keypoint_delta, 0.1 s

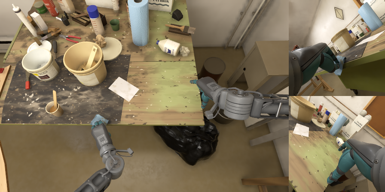R 203 650 341, -7 98 20, -33 -21 92, 72, tips 15 -13 123, 15 106 124, 6 43 74, -10 40 66. L -231 779 245, -34 73 59, 35 68 -64, 0, tips 14 -45 121, 16 -58 124, 7 -43 72, -10 -41 64. Base. Camera 1587, -3 89 46, 100 4 0

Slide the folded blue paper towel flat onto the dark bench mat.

R500499500499500505502502497t500500500i500500500m500500500r500500499 L501510499497494506497493505t501508503i499499500m500500501r500500500 B500500500
